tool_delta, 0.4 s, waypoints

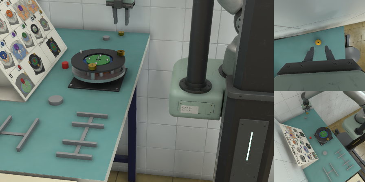R -60 544 1569, 1 99 13, 97 2 -25, 37. Camera 614, 0 49 87, 100 -1 0

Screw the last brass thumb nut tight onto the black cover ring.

R514494523500501489500
